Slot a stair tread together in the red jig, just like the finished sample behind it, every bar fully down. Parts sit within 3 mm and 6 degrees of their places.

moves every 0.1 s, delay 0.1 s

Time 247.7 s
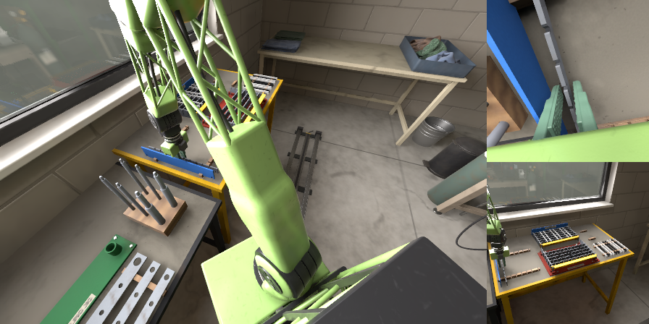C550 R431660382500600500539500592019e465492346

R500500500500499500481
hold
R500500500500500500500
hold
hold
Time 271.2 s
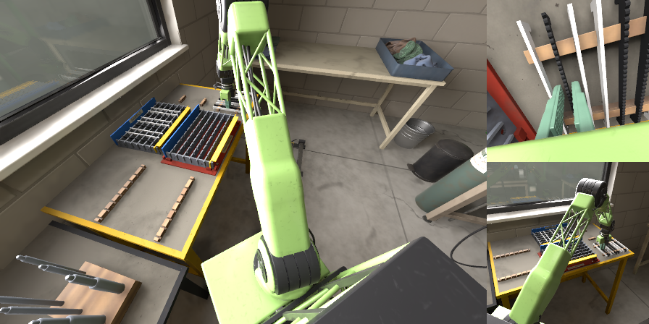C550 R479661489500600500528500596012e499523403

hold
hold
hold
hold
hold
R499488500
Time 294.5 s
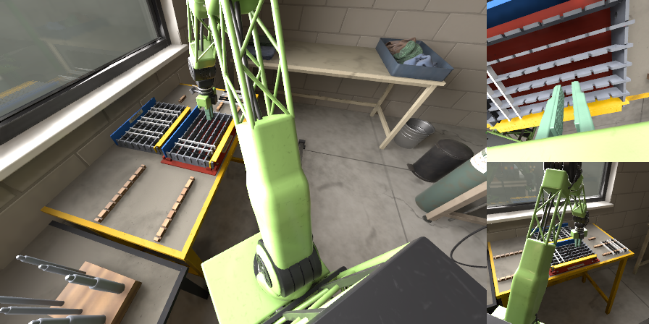C550 R464640442500600500529500596015e493494367

R521507551
R521507550
R521506550
R521506550
R521506550
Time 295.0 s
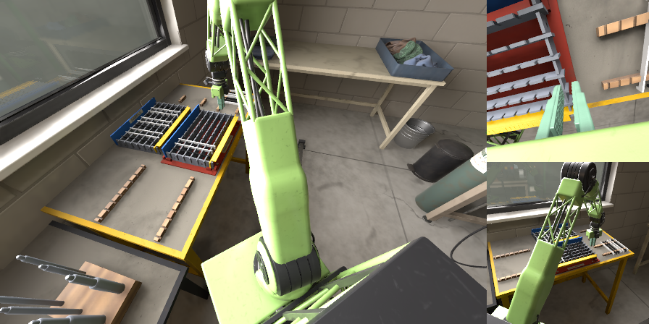C550 R475643468500600500529500596015e499506385

R521507550
R521507551
R520507550
R518508545
R516509538
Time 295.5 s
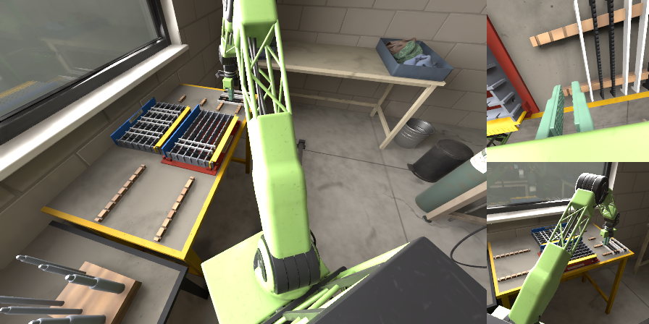C550 R487647498500600499529500596015e505521402

R511509526
R506509515
R502505506
R501502502
hold
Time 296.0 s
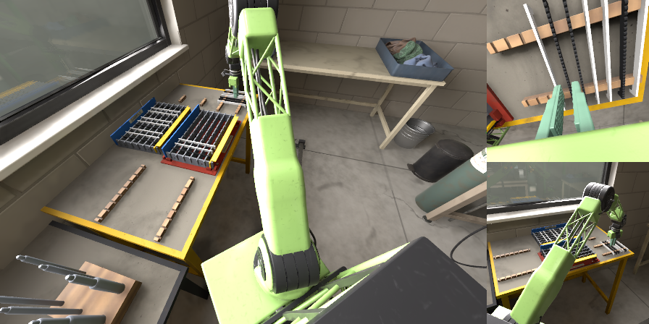C550 R491650506500600500529500596015e507527408

hold
R494508501
R489515503
R487519503500499500500
R490517502
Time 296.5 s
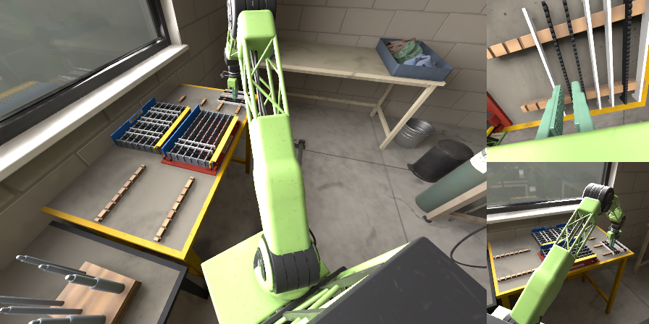C550 R488655506500600500529500596015e505530410

R492515502
R494512502
R497506501
R499503500
hold
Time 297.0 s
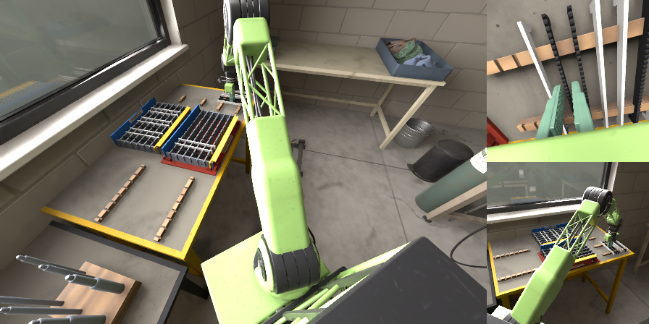C550 R485661507500600500528500596015e503534412

R500500500500500500485
hold
hold
hold
hold
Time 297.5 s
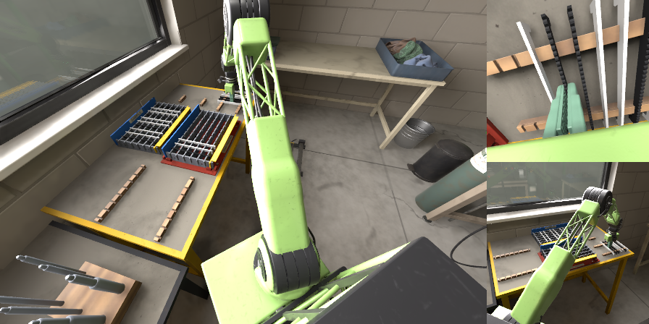C550 R485661507500600500528500596003e503534412

hold
hold
hold
R500489500
R500477499
R499464497
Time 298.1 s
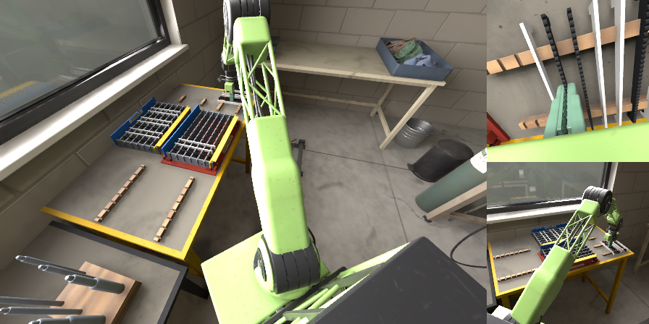C550 R485654507500600500528500596003e503531411

R497459492
R491467475
R486481460
R483491453
R483497451
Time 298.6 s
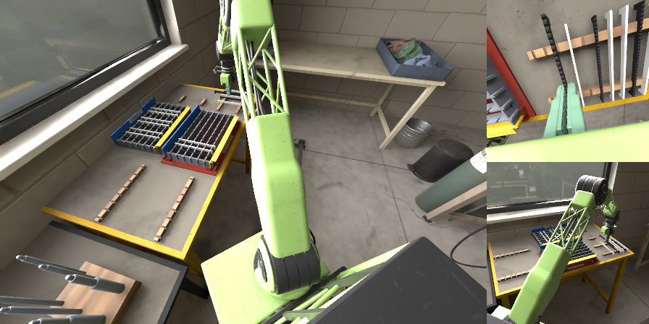C550 R479642491500600501528499596003e501516396

R482499451
R482499451
R483499451
R483499451
R483499451
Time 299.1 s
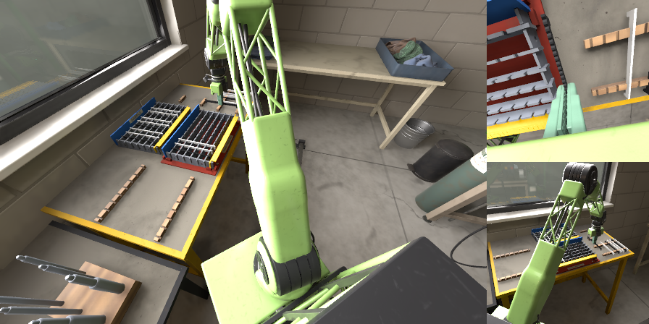C550 R468642461500600501528499596003e495503380

R482499451
R482499451
R483499451
R483499451
R483499451
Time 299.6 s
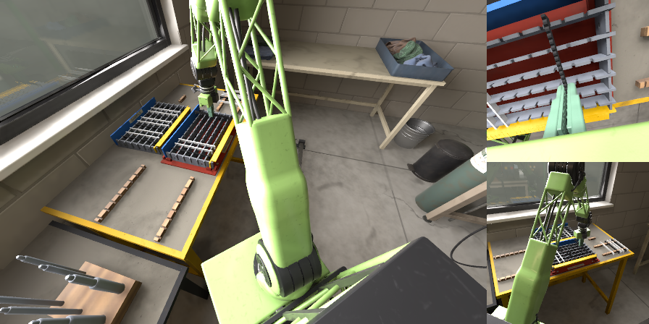C550 R459641437500600501528499596003e490493364

R483499452
R483500453
R484502457
R487503464
R492505475
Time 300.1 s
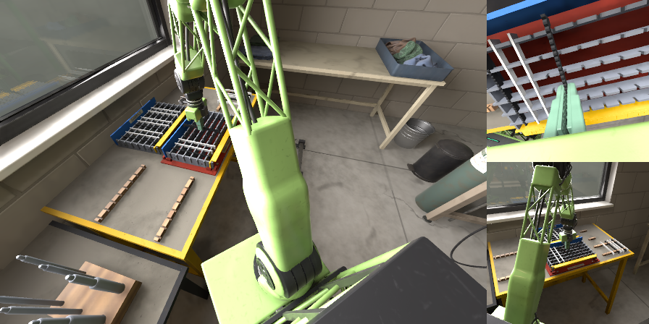C550 R450642412500600501528499596003e485487351

R495507486
R498505494
R499501498
hold
hold
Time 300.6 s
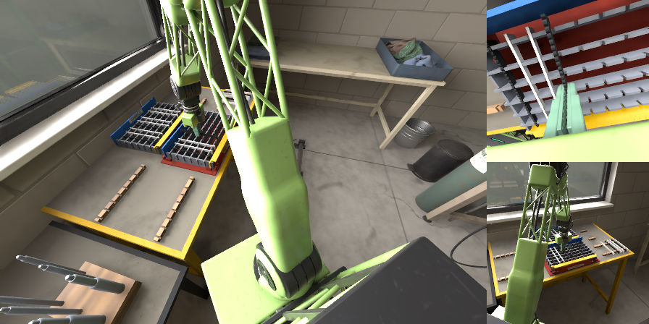C550 R448644408500600500528500596003e484487350

R500505500
R500509500500501500500
R499511501
R500510500
R500511500
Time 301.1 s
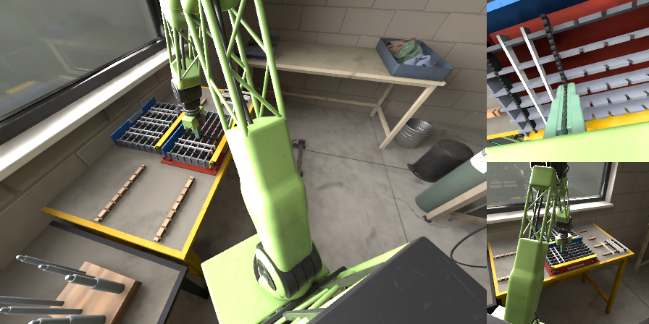C550 R448649408500600500529500596003e482489353

R500511500
R500509500
R500506500
R500503500
hold
